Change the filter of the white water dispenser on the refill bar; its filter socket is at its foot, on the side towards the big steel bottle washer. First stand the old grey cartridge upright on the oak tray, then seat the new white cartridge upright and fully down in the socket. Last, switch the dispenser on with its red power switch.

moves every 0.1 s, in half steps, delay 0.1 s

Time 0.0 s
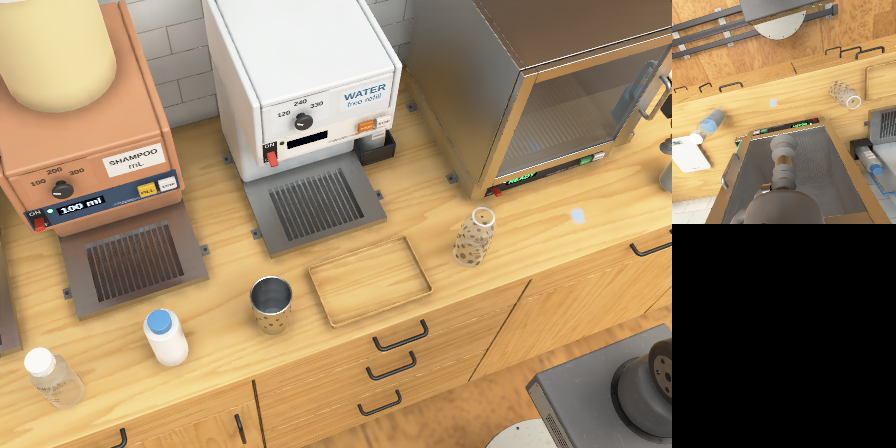C560 R643720411500600500407500464040e666691330

hold
B500505500
B500516500
B500531500
B500544501
B500553501
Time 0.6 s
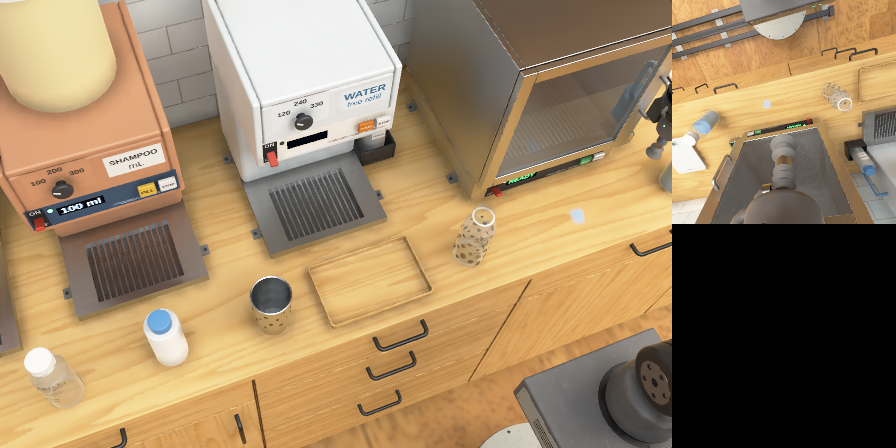C560 R635720408500600500407500464040e659691327

B500556500
B500553500
B500545500
B500534500
B500520501
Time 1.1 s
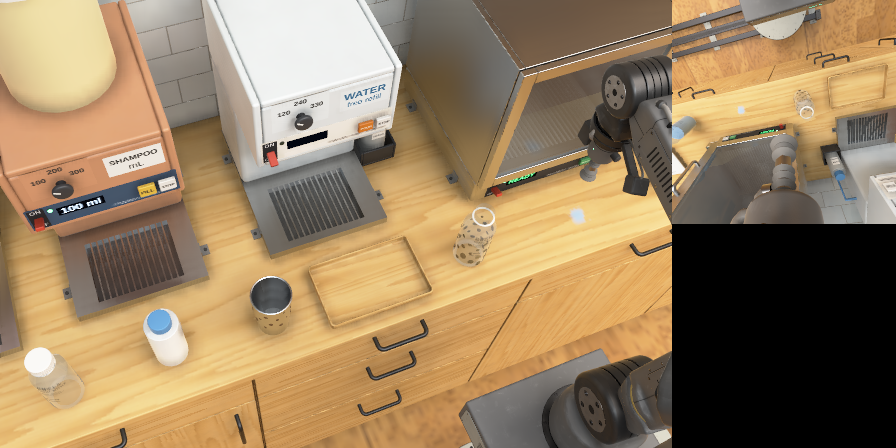C560 R607720398500600500407500464040e632691317

hold
hold
hold
hold
hold
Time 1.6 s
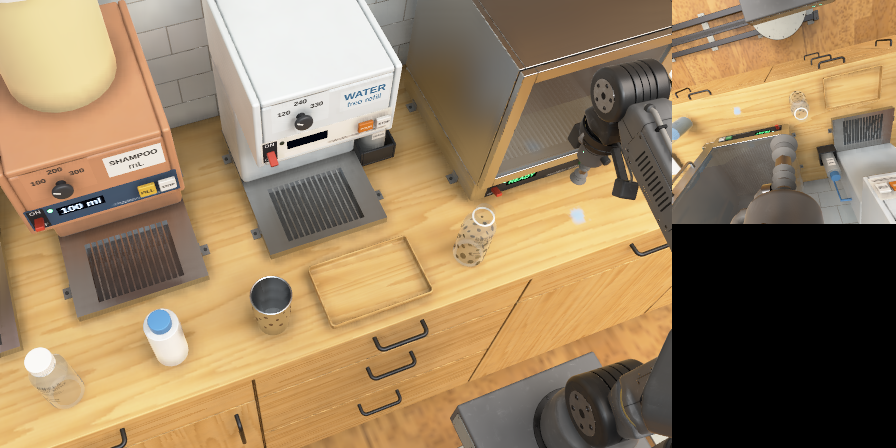C560 R605720397500600500407500464040e628691315

hold
hold
hold
R500502502
R496506509502504500500
R488512520505510503500
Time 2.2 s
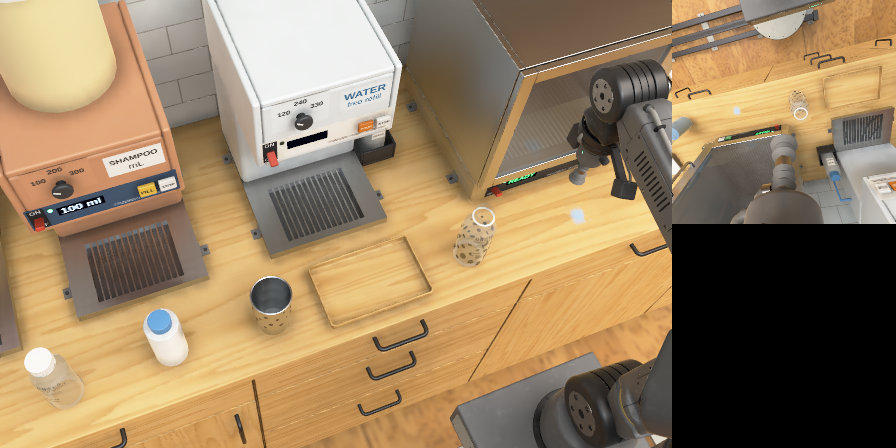C560 R605720397500600500407500464040e628691315

R482520531509514506500
R476526540511518506500
R470534549515524509500
R463540560516528511500
R458544565517532516500
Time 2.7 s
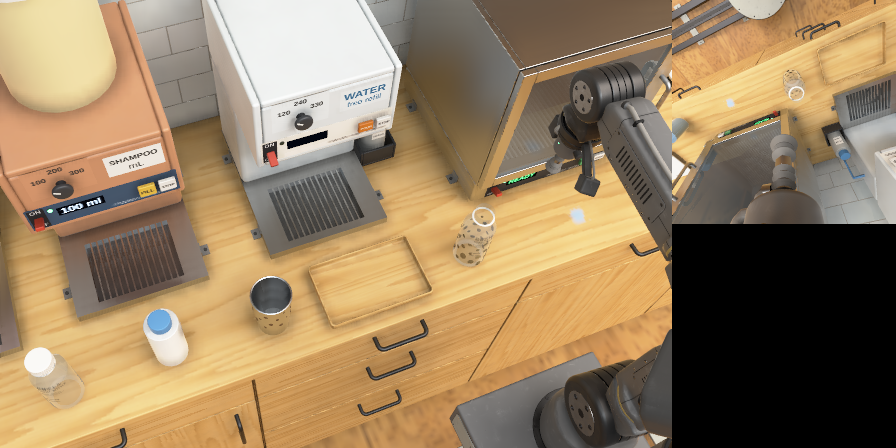C560 R598727408495599511402497482040e626690319

R451550572520538520500
R444554574522542525500
R442558576521546529500
R439560578520548535500
R436562575519550538500
